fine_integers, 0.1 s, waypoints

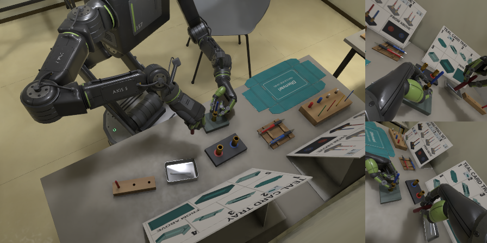R 467 -213 880, 6 1 -100, 96 26 6, 5, tips 15 34 124, 24 53 125, 5 55 125, -10 43 56, -22 42 51. L 483 -78 809, 1 -95 -31, -100 0 0, 7, tips 15 -31 124, 15 -62 126, 7 -44 74, -10 -41 65, -22 -39 60. Base. Camera 714 -633 1640, -31 45 -84, 80 60 3
46735,-21268,88024,18815,24585,647,492,1498,3421,12439,2379,5304,12531,549,5522,12523,-999,4304,5608,-2203,4217,5069,48342,-7775,80867,14431,-14416,10472,701,1498,-3115,12396,1548,-6230,12560,655,-4401,7396,-962,-4072,6542,-2166,-3870,5999,0,0,0

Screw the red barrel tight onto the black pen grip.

46970,-19427,92375,18803,24598,659,0,1418,4234,12215,2331,5113,12467,536,4895,12243,-1010,4327,5604,-2168,4219,5058,48339,-7747,80899,14420,-14408,10482,723,1501,-3098,12397,1540,-6154,12549,652,-4405,7409,-960,-4071,6491,-2154,-3864,6001,-26,28,10
